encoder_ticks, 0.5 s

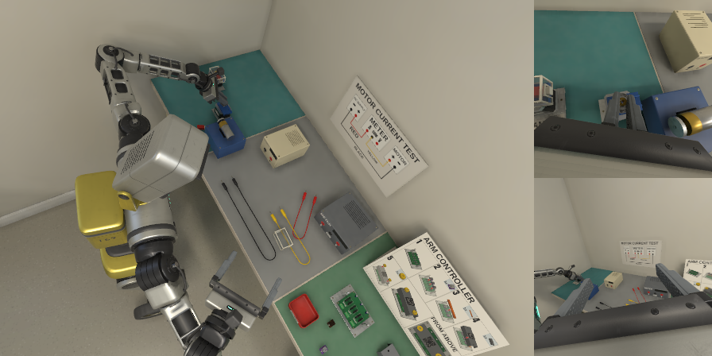R joints 35 60 54 127 -63 90 7, 262 -307 1364, 74 67 -7, 68 -73 11, 110. L joints 82 101 -97 108 -91 33 -3, 428 481 970, 67 -11 -74, -16 -99 0, 12. Torso joints 443. Base. Camera 71 -427 2164, 32 37 -87, 93 -29 22
2441,2735,2667,3498,1326,3076,2127,110,2979,3201,942,3280,1012,2419,2012,12,443,0,0,2048

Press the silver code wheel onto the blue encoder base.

2441,2735,2667,3498,1326,3076,2127,110,2971,3197,933,3275,1008,2404,2013,7,443,0,0,2048
